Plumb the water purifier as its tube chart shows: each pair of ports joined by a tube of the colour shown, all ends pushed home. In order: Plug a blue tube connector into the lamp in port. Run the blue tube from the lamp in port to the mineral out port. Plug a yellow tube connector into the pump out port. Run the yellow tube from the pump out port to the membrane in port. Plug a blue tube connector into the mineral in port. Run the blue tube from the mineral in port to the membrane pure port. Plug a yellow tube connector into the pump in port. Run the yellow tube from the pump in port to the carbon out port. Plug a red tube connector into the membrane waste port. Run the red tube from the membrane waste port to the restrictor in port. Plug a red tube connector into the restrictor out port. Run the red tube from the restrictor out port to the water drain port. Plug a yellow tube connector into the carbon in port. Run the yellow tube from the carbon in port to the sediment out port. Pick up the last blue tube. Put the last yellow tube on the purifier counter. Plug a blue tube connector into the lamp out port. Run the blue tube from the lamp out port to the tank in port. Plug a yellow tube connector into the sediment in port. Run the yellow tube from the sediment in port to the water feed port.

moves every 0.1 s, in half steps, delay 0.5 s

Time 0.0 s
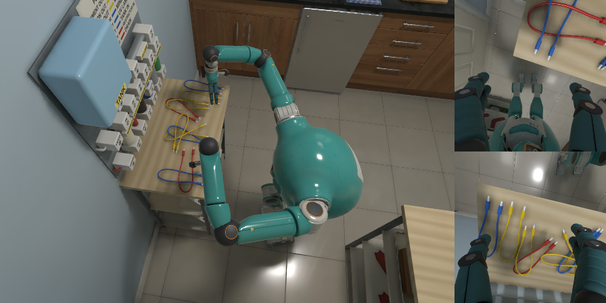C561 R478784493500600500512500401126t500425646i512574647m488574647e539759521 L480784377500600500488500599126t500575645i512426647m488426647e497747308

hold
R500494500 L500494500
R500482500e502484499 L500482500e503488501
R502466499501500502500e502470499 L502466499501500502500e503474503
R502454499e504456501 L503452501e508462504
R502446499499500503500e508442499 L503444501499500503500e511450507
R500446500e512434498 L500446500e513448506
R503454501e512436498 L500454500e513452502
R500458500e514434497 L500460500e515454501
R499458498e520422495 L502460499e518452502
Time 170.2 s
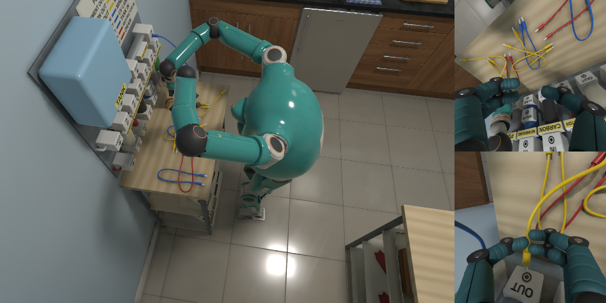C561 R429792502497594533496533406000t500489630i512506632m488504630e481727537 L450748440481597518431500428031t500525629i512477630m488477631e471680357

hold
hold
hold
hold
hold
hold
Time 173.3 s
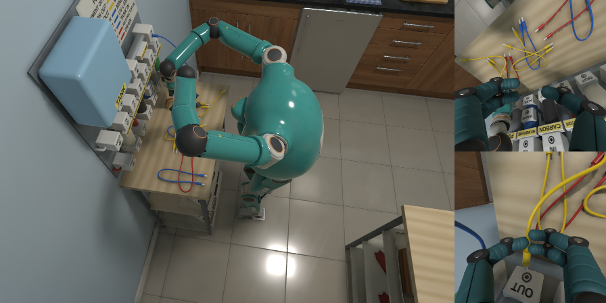C561 R429792502497594533496533406000t500489630i512506632m488504630e481727537 L450748440481597518431500428031t500525629i512477630m488477631e471680357

hold
hold
hold
hold
hold
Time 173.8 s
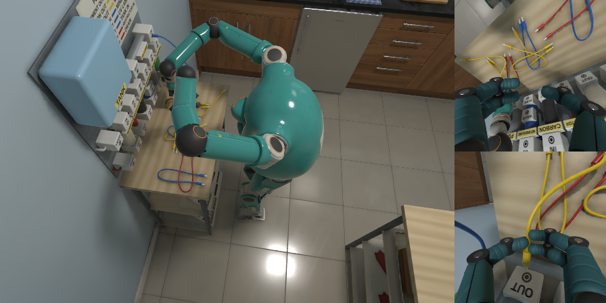C561 R429792502497594533496533406000t500489630i512506632m488504630e481727537 L450748440481597518431500428031t500525629i512477630m488477631e471680357

hold
hold
hold
R498500501
R494500500502498499500
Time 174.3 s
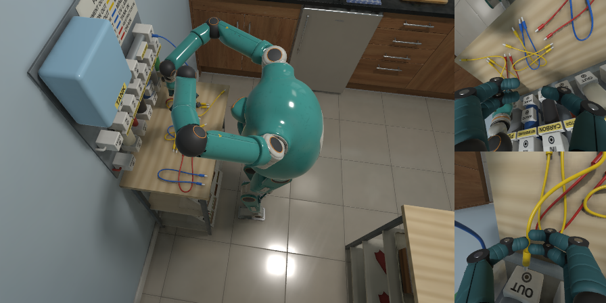C561 R429792502497594533496533406000t500489630i512506632m488504630e481727537 L450748440481597518431500428031t500525629i512477630m488477631e471680357

R491500499501498497500
R491500499499498498500e495494493
R492498501499498498500
R492498501499498498500
R492500501499498498500
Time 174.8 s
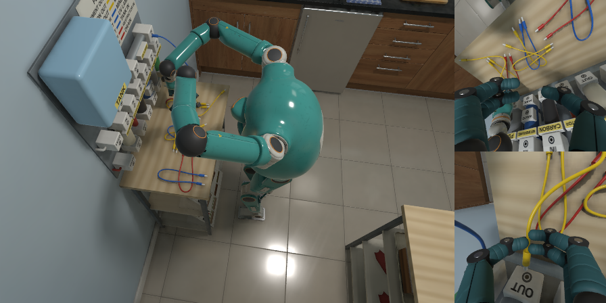C561 R428792502497594533496533406000t500489630i512506632m488504630e481727537 L450748440481597518431500428031t500525629i512477630m488477631e471680357

R492500501
R492500501
R490500501
R490500501
R492500501
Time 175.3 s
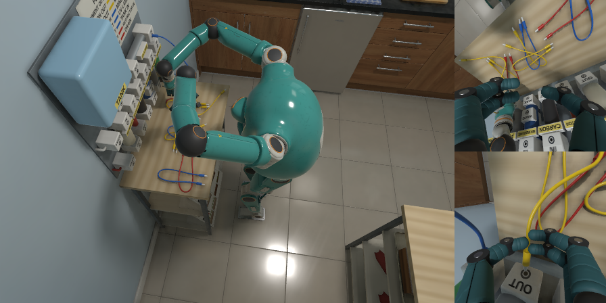C561 R426792502498594533498533406000t500489630i512506632m488504630e480726535 L450748440481597518431500428031t500525629i512477630m488477631e471680357

R494500500
R494500502
hold
hold
hold
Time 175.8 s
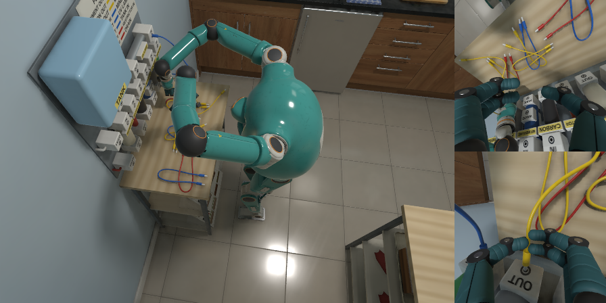C561 R424792503498594533498533406000t500489630i512506632m488504630e479727534 L450748440481597518431500428031t500525629i512477630m488477631e471680357

hold
R496500499
R494500500
R492498501
R492498501
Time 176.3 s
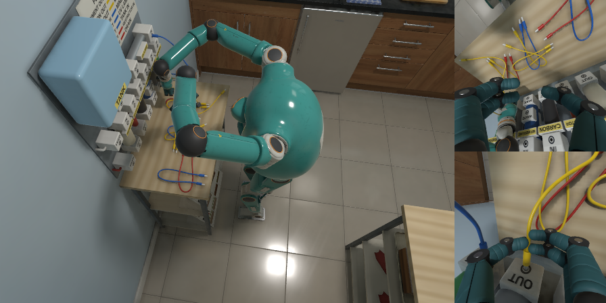C561 R423792503498594533498533406000t500489630i512506632m488504631e479727533 L450748440481597518431500428031t500525629i512477630m488477631e471680357

R492498501
R490498501
R490498501
hold
R490496501
